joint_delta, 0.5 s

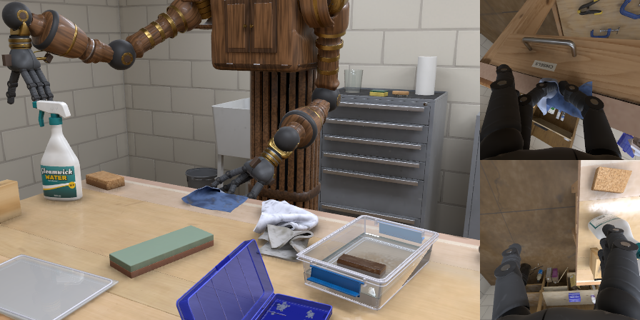R joints 51 23 62 16 -115 -102, 661 -452 255, 0 0 -100, 0 100 0, 126, tips 0 -75 145, 23 74 147, 0 74 147, -23 74 147. L joints -25 -8 106 29 -48 -120, 421 100 -28, 59 -41 -70, 29 91 -29, 0, tips 0 5 145, 23 -83 144, 0 -10 146, -23 -78 145. Torso joints 941. Camera 1570 800 436, -83 -49 -25, -51 86 -1

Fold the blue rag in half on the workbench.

R499501503501499501500 L485501492541553564500t500491496i500495496m500513494r500500500
